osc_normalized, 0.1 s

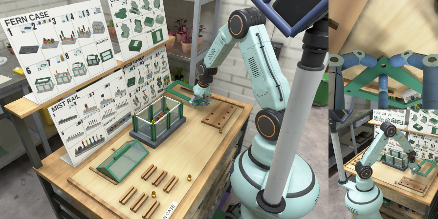R 428 -271 60, 20 -12 -97, 97 16 18, 32, tips 0 -21 130, 18 10 131, -27 15 135. Base. Camera -25 793 810, 44 -69 -57, -84 -54 0

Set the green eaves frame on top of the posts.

[-0.014, 0.001, 0.021, 0.003, 0.004, 0.000, 0.76, 0.000, 0.000, 0.000, 0.000, 0.000, 0.000, 0.000, 0.000, 0.000, 0.000, 0.000, 0.000]
